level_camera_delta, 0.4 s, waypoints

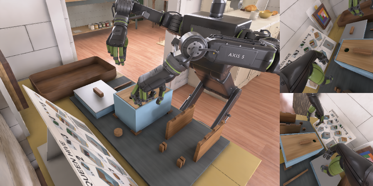R -76 323 709, 3 100 -1, -25 -1 -97, 25, tips 15 27 125, 24 66 126, 6 67 125, -10 40 66, -21 39 59. L 32 358 463, -2 100 1, 100 2 5, 46, tips 15 -17 124, 24 -77 125, 6 -77 125, -10 -40 66, -21 -39 60. Base. Camera 549, 0 57 82, 100 0 0

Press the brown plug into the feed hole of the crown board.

R456499552501544502501t500500500i500500500m500500500r500500500l500500500 L397567511499543501499t500500500i500500500r500500500l500500499 B500500500
